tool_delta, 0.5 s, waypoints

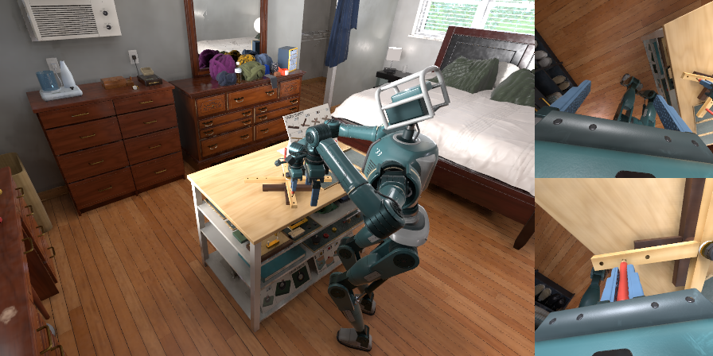R 150 843 1197, 0 100 0, -14 0 99, 13. L 163 591 818, 0 100 0, -3 0 100, 110. Base. Camera 978, 1 55 83, 100 -3 0

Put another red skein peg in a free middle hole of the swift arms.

R499501508500500525487 L500500500 B500500500
